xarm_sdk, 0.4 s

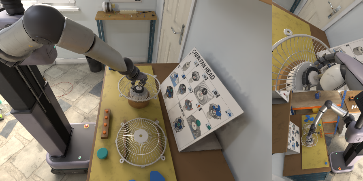R 531 -92 113, -1 0 -100, 74 67 -1, 52, tips 13 6 104, 20 70 105, 5 70 105, -8 36 47. Base. Camera 484 -658 630, 4 72 -69, 100 -5 1
arm.set_servo_cartesian([530.6, -91.9, 112.8, -179.4, -0.1, 132.4])
arm.set_gripper_position(550)
arm.move_thumb(13.0, 5.6, 104.4)
arm.move_index(20.0, 70.5, 105.4)
arm.move_middle(4.9, 70.2, 105.4)
arm.move_ring(-8.1, 35.7, 46.7)
base.move(0.0, 0.0, 0.0)

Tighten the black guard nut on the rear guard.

arm.set_servo_cartesian([533.6, -100.9, 114.1, -179.7, 0.3, 183.7])
arm.set_gripper_position(610)
arm.move_thumb(12.9, 4.2, 104.4)
arm.move_index(20.0, 74.2, 105.3)
arm.move_middle(4.9, 74.0, 105.4)
arm.move_ring(-8.1, 33.8, 54.8)
base.move(0.0, -0.1, 0.0)
